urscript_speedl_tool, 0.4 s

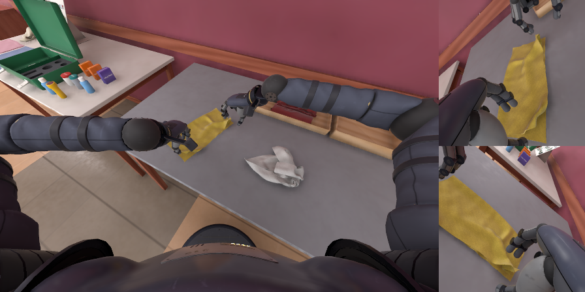R 54 428 445, -6 99 8, -80 -10 60, 48, tips 15 15 124, 24 78 125, 6 79 125, -10 40 66, -22 40 59. L -136 430 316, -5 100 8, -24 7 -97, 48, tips 15 -16 124, 23 -78 126, 6 -78 125, -10 -40 66, -21 -39 60. Base. Head 0 54. Camera 525, 0 81 58, 100 0 0

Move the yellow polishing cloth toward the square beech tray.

speedl(in_tool([0.089, 0.003, -0.019, 0.06, 0.00, 0.62]), a=5) # right
rq_move(128) # right
set_thumb([0.000, 0.000, 0.000]) # right
set_index([0.000, 0.000, 0.000]) # right
set_middle([0.000, 0.000, 0.000]) # right
set_ring([0.000, 0.000, 0.000]) # right
set_little([0.000, 0.000, 0.000]) # right
speedl(in_tool([-0.072, -0.034, -0.008, -0.02, 0.11, 0.43]), a=5) # left
rq_move(128) # left
set_thumb([0.000, 0.000, 0.000]) # left
set_index([0.000, 0.000, 0.000]) # left
set_middle([0.000, 0.000, 0.000]) # left
set_ring([0.000, 0.000, 0.000]) # left
set_little([0.000, 0.000, 0.000]) # left
set_base([0.000, 0.000, 0.000])
set_head([0.00, 0.00])
